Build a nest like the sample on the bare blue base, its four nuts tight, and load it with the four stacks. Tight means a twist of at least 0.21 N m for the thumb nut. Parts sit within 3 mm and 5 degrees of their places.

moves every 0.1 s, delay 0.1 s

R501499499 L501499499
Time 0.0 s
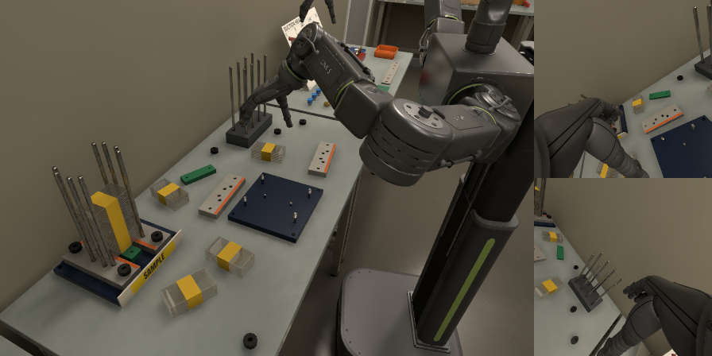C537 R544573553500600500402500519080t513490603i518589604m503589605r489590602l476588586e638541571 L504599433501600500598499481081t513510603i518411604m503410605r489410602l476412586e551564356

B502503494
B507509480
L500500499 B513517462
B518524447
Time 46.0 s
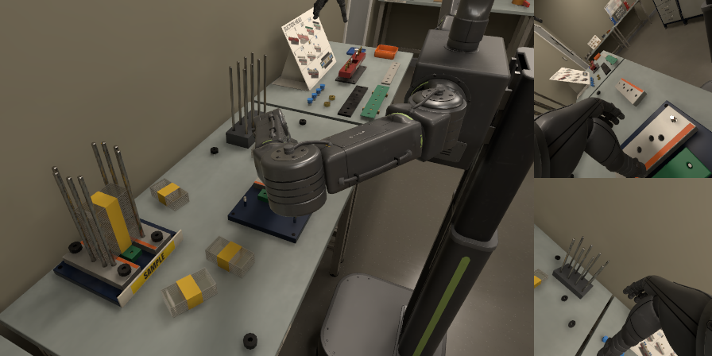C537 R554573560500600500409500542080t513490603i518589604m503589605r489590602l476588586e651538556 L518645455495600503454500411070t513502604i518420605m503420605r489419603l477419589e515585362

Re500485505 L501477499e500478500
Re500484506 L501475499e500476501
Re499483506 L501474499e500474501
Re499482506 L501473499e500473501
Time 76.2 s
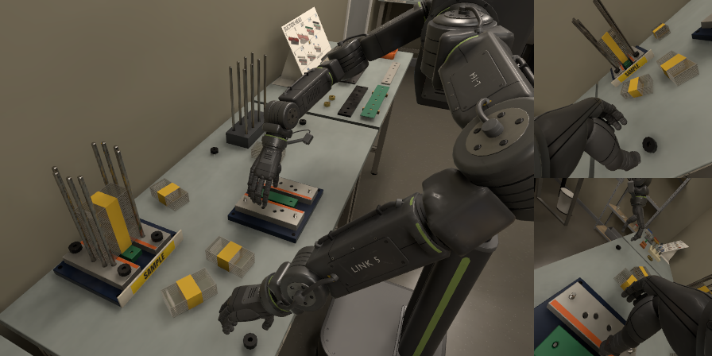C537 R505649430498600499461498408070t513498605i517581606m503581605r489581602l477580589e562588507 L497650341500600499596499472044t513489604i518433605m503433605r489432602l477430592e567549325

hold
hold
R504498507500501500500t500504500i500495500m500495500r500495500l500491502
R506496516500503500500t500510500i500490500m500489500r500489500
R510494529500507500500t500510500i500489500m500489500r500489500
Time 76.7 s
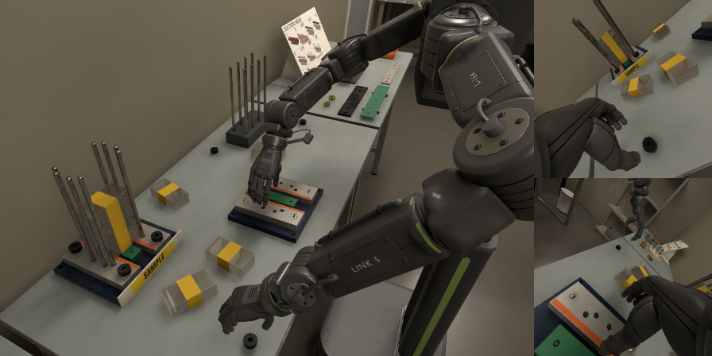C537 R506649431498600499461498408068t513499605i517580606m503580605r489580602l477578590e562588508 L497650341500600499596499472044t513489604i518433605m503433605r489432602l477430592e567549325

R513492540500510500500t500508500i500496500m500495500r500495500e511497542
R516491548500513499500t499502500i500497500m500497500r500497500
R517490553500514499500t499502500
R518489555500514499500t500502500i500498500
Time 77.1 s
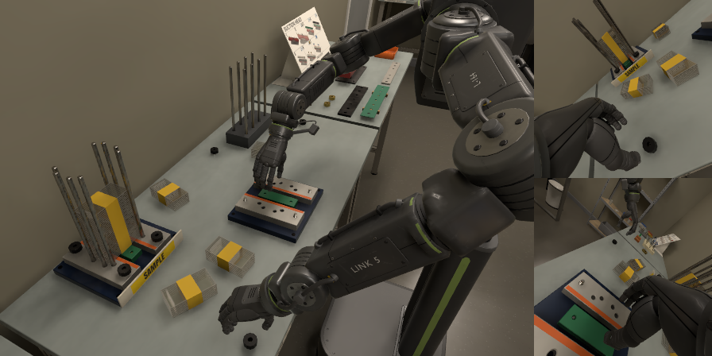C537 R509646443498600499451498413049t513509605i517571606m503570605r489571602l477571591e566588522 L497650341500600499596499472044t513489604i518433605m503433605r489432602l477430592e567549325

R518489557501514499500t501514498i500493499m500496499
R518489557501514499500t500499500i500500499m500499500
R518491557501514499500t500498500i500501500m500501500
R518494557500514499500
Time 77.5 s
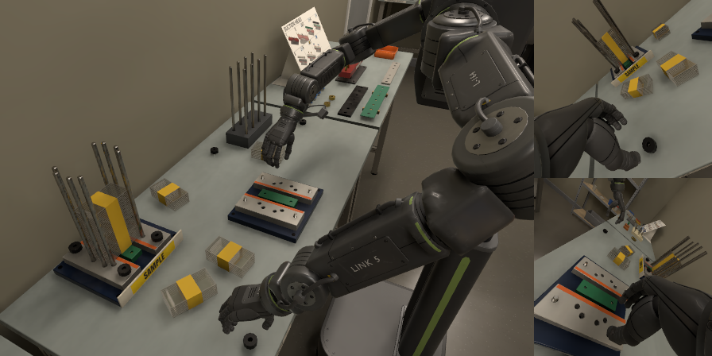C537 R515643462498600500437499422037t513516604i517565605m503567605r489569602l477571591e576587538 L497650341500600499596499472044t513489604i518433605m503433605r489432602l477430592e566549325

R517498557500513499500
R516501558500511499500e534490533
R516503558500510499500e534487530
R516504557500510499500
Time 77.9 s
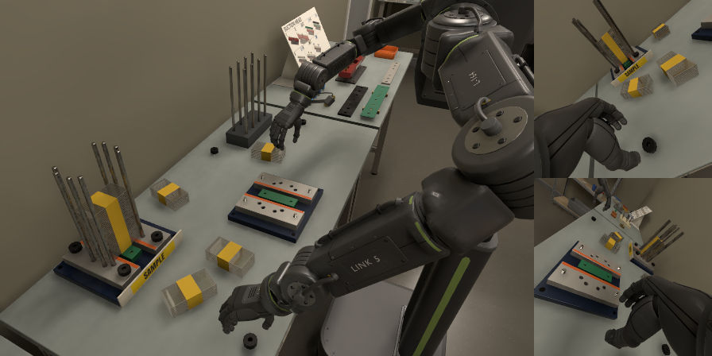C537 R520641482499600500426499433045t513511605i517569605m503569605r489569602l477571591e588585551 L497650341500600499596499472044t513489604i518433605m503433605r489432602l477430592e566549325

R515505556500510499500
R515506557500510500500
R515507558501510500500
R515506559501510500500
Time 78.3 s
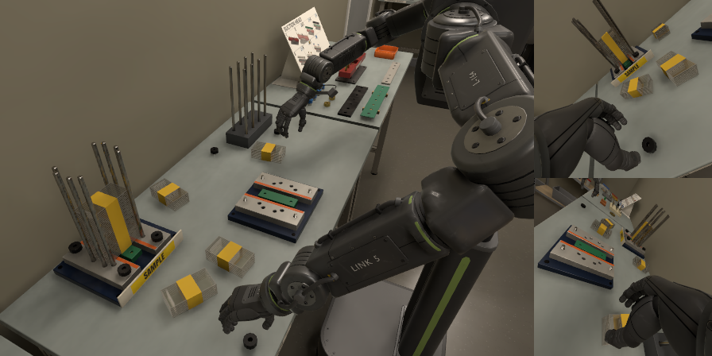C537 R525643501500600500418500442045t513511605i517569605m503569605r489569602l477571591e601581560 L497650341500600499596499472044t513489604i518433605m503433605r489432602l477430592e566549325

R514505559500510500500
R514505559500510500500
R514505558500510500500
R514506557501510500500
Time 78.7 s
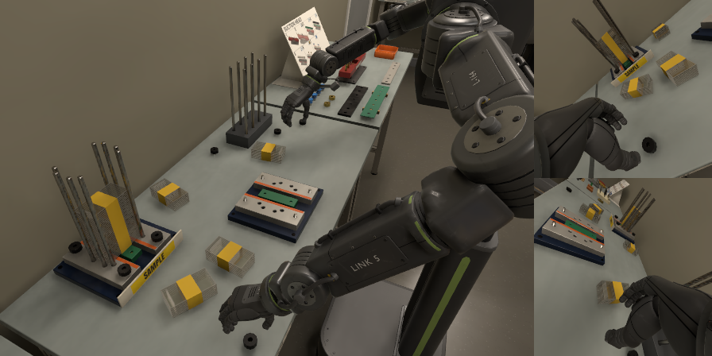C537 R529645522499600500412499452045t513511605i517569605m503569605r489569602l477571591e612576566 L497650341500600499596499472044t513489604i518433605m503433605r489432602l477430592e566549325

R514506556500510500500
R514506557500510500500e517486507
R514506557500510500500
R514506556501509500500
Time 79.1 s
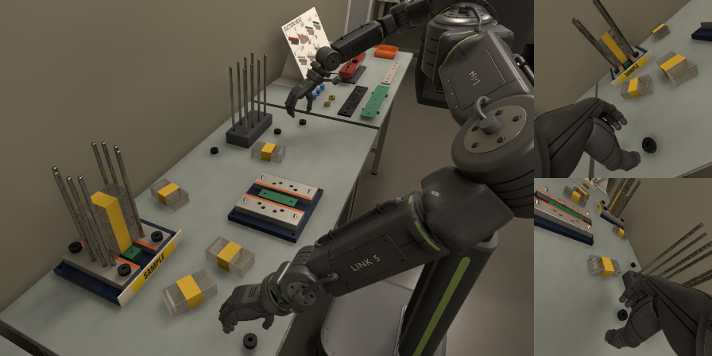C537 R534647541500600500407499463045t513511605i517569605m503569605r489569602l477571591e620572569 L497650341500600499596499472044t513489604i518433605m503433605r489432602l477430592e566549325

R514505552501509500500
R512505542500507500500
R509503530500505500500
R504502517
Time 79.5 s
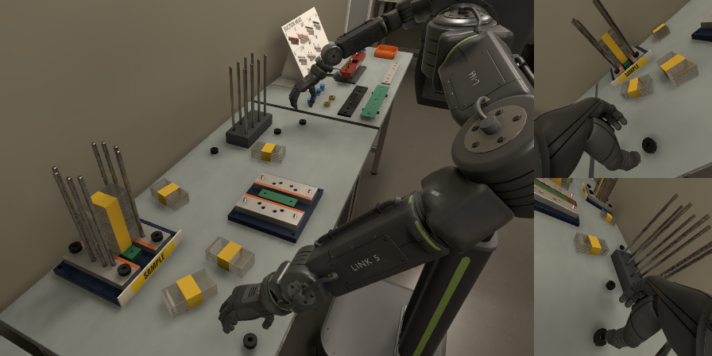C537 R538649559500600500404500473045t513511605i517569605m503569605r489569602l477571591e625569570 L497649342500600499596499472044t513489604i518433605m503433605r489432602l477430592e566549325

hold
hold
hold
hold
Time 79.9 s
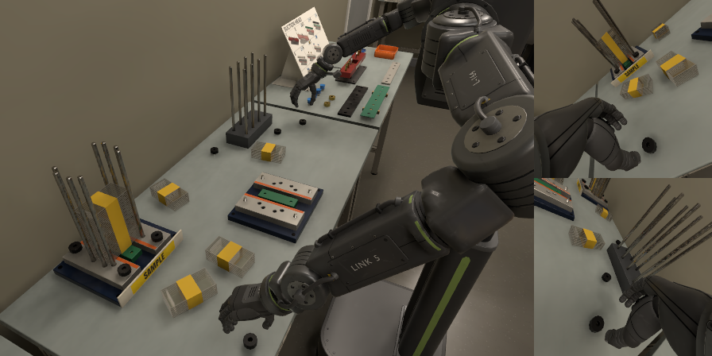C537 R539650564500600500403500475045t513511605i517569605m503569605r489569602l477571591e625569570 L497650341500600499596499472044t513489604i518433605m503433605r489432602l477430592e566549325

hold
hold
hold
R501500499
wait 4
Lt500502501i500497501m500498500r500501500
Lt500509501i501490501m501493501r501513495l501506500
Lt500516500i502483500m501485501r501529481l503523494
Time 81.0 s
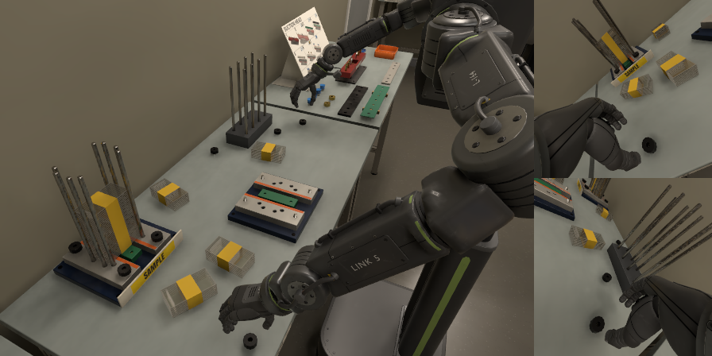C537 R539650563500600500403500475045t513511605i517569605m503569605r489569602l477571591e625569570 L497650341500600499596499472047t512490605i518430606m503432605r489433602l477430592e566549325

Lt500518499i502483499m502482500r502531465l505536477
Lt500513498i501490498m501485499r502519462l504529463
Li500495499r502507475l502513469
Lr500501490l500501483
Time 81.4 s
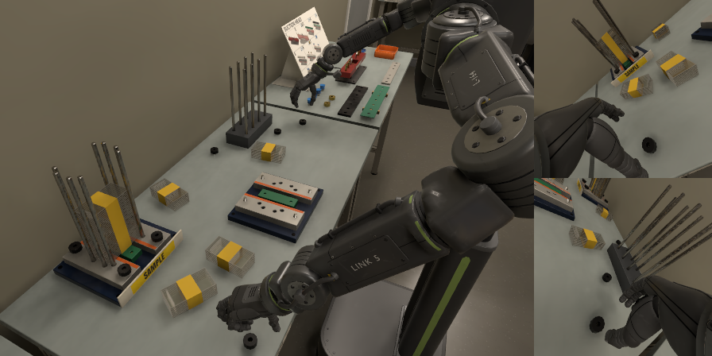C537 R539650563500600500403500475045t513511605i517569605m503569605r489569602l477571591e625569570 L497650341500600499596499472081t512509604i520414605m505412606r491466564l482468563e566549325

Ll501500495
Lt500501500r500500497l501500496
Le506506500
Le512511499
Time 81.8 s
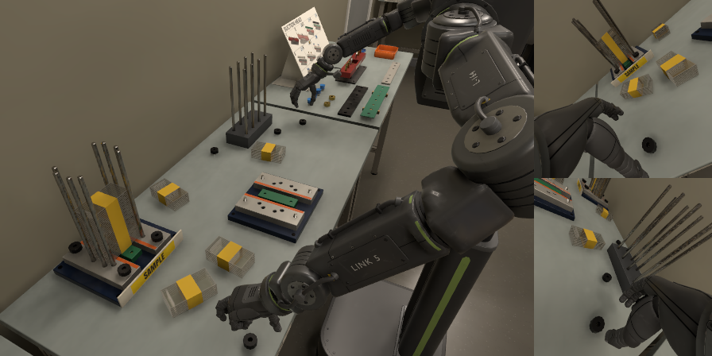C537 R539650563500600500403500475045t513511605i517569605m503569605r489569602l477571591e625569570 L497650342500600499596499472081t512511603i520411604m505411605r492467557l482468552e566549325

Le517516498
L501499500e519520499
Lt500498501i500502501e522523500
L501502501t500492501i500509501m500506500e516521501
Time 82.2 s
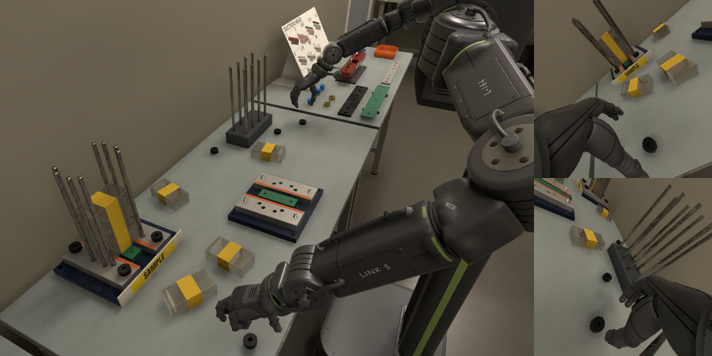C537 R539650563500600500403500475045t513511605i517569605m503569605r489569602l477571591e625569570 L497649341500600499596499472081t512510603i520411604m505411605r492467556l482468551e573556325

L501507501t500487501i500515501m500512500e506515502
L500512500t500488500e487499501
Re500502500 L499513500t500489500i500510500m500511500e464479503
L500517501i500504500m501512500
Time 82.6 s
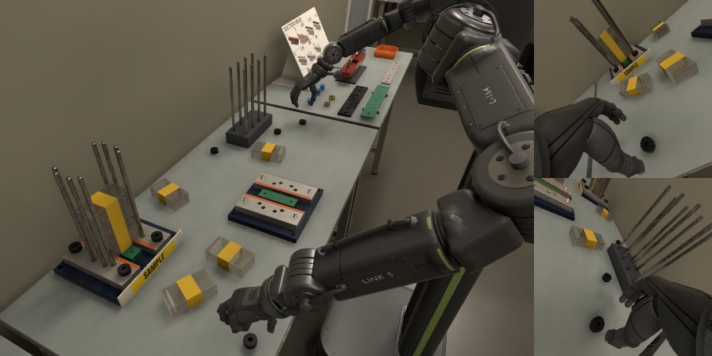C537 R539650563500600500403500475045t513511605i517569605m503569605r489569602l477571591e625569570 L497652341500600499596499472061t513497604i520425605m505422605r492467556l482468551e574559325

Re501500500 L500522503t500493500i500505500m501510500e441477513
L501525503t500494500i500504500m500505500
L501525502499499500500t500499500i500501500
L501522501t500492500i500504500m500504499r500499499l500500499
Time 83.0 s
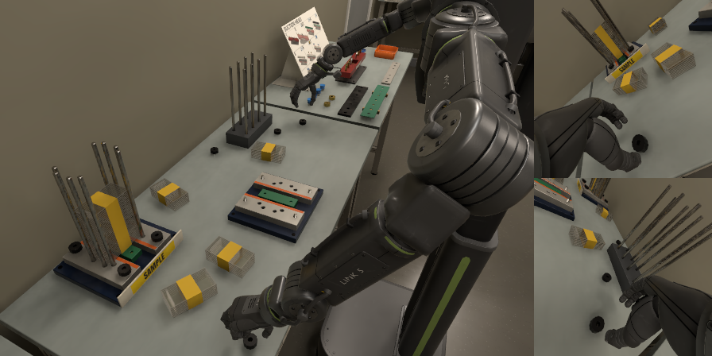C537 R539650563500600500403500475045t513511605i517569605m503569605r489569602l477571591e625569569 L497660342500600500596500472045t513489604i519431605m505432606r492467556l482468551e556551328

L501518500t500499500i500501500m500501500e476508512
R502499500e499498502 L501516500t500494499i500504499m500504499e482509510
L501513500t500502500i501500500m500499500e487509508
L502510500e489507507
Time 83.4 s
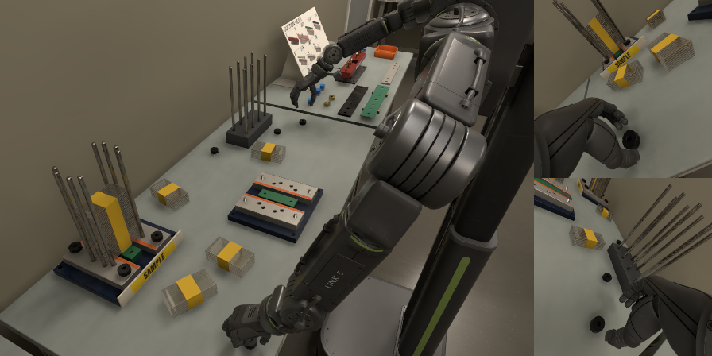C537 R539650563500600500403500475045t513511605i517569605m503569605r489569602l477571591e625569570 L497667343501600499596499473037t513485604i520435605m505435605r492466555l482467550e545554333

L501506500i500499500e493505505
hold
hold
hold
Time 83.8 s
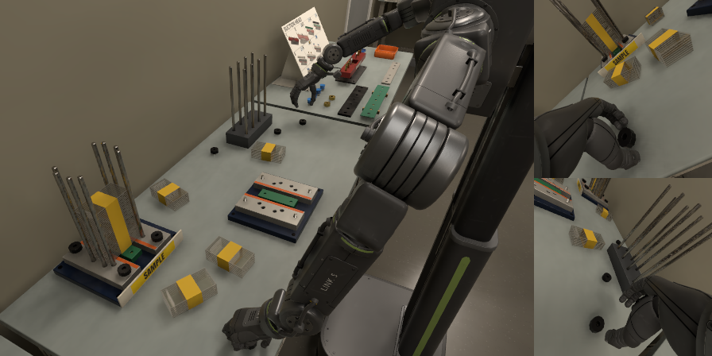C537 R539650563500600500403500475045t513511605i517569605m503569605r489569602l477571591e625569570 L497669343501600499596499473041t512488604i520434605m505433605r492466555l482467550e543555334

hold
Lt500497500i500502500m500502500
Lt500495500i500505500m500505500
Lt500495500
Lt500495500i500504500m500505500
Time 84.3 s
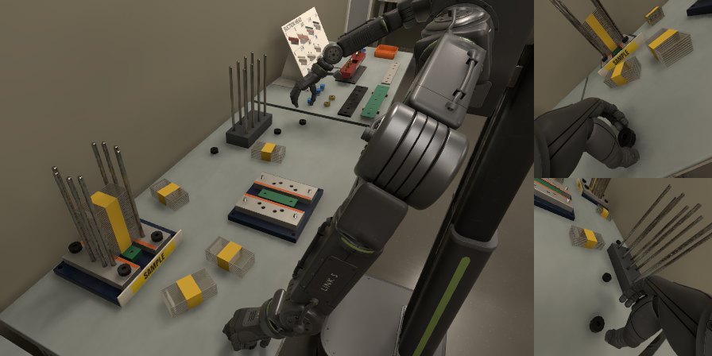C537 R539650563500600500403500475045t513511605i517569605m503569605r489569602l477571591e625569570 L497669343501600499596499473035t513485605i520437605m505437605r492466555l482467550e543555334

Lt500496500i500504500m500505500
Lt500496500i500504500m500505500
Lt500496500i500504500m500505500
Lt500495500i500504500m500505500
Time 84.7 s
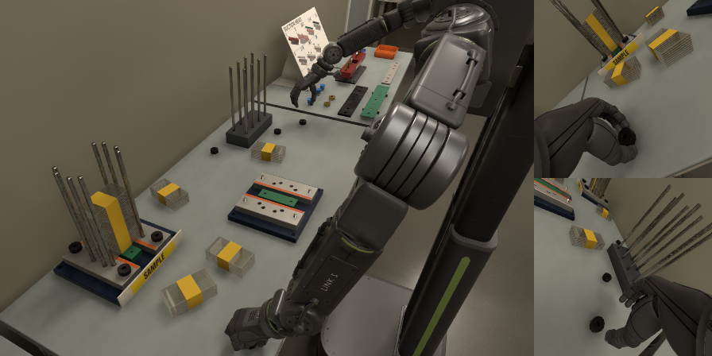C537 R539650563500600500403500475045t513511605i517569605m503569605r489569602l477571591e625569570 L497669343501600499596499473026t513480605i520442605m505442605r492466555l482467550e543555334

Lt500501500i500504500m500499500
Lt500501500i500504500m500499500
Lt500493499i500501500m500504499
Lt501485496i499503499m500507498r500500498l500499498
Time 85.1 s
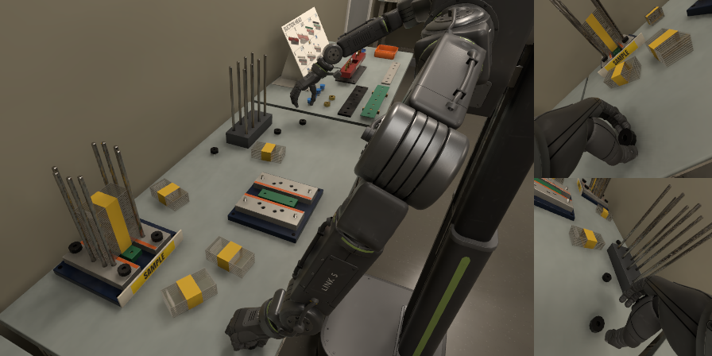C537 R539650563500600500403500475045t513511605i517569605m503569605r489569602l477571591e625569570 L497669343501600499596499473025t513481605i520445605m505442605r492466555l482467550e543555334

Lt501488497i500501499m500505498l501500498
Lt501489497i499503499m500505498r500500498l501500498
Lt501488497i499506499m499508498r500500498l501500498
L501498500500501500500m499508497r500500498l500500498
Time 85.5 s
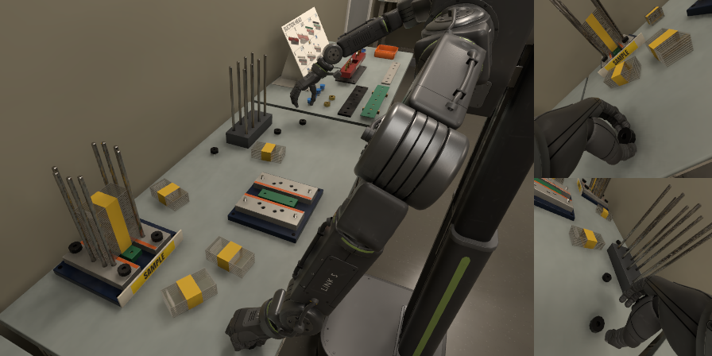C537 R539650563500600500403500475045t513511605i517569605m503569605r489569602l477571591e625569570 L497669343501600499596499473022t513477604i520444605m506443605r492466553l483467548e543555334

L502495500r500500498l500500498
L501490501500503500500i500505498r500500498l500500498
L501485501500505500500
L501482503500507500500m500507498r500500498l500499498
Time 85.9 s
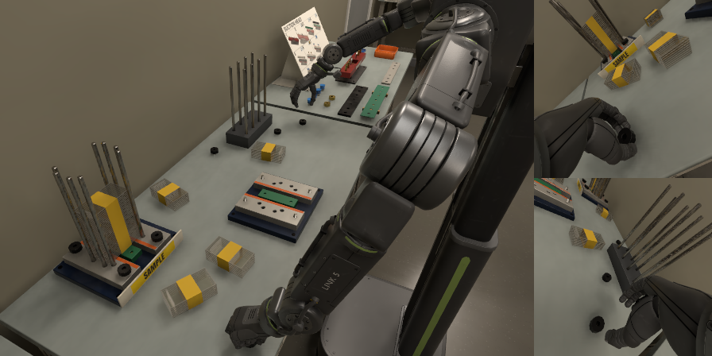C537 R539650563500600500403500475045t513511605i517569605m503569605r489569602l477571591e625569570 L496667343501600499596499470021t513478604i520445605m505444605r492466550l482467545e544554334

L502481505500509500500e513490492
L503483511500512500500e510491494
Re498499500 L505485516500515500500t500488497r500499498l500499499e506491497
L505487521501518500500
